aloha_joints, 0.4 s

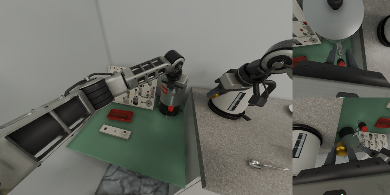R joints 87 67 -75 114 -98 76 -147, 480 -255 324, 43 18 -88, -27 96 6, 32. L joints 79 -5 -71 59 -123 78 31, 579 -109 268, 39 -23 -89, -50 -87 0, 29. Torso joints 459. Base. Head 5 40. Camera 125 7 582, 76 7 -64, 9 -100 0
[1.384, -0.092, -1.237, 1.029, -2.154, 1.359, 0.533, 0.27, 1.510, 1.163, -1.306, 1.996, -1.716, 1.329, -2.559, 0.29, 0.459, 0.000, 0.000, 0.000, 0.087, 0.696]

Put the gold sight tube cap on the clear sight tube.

[1.396, 0.025, -1.212, 1.239, -2.131, 1.439, 0.593, 0.27, 1.511, 1.161, -1.307, 1.997, -1.717, 1.331, -2.557, 0.00, 0.459, 0.000, 0.000, 0.000, 0.087, 0.694]
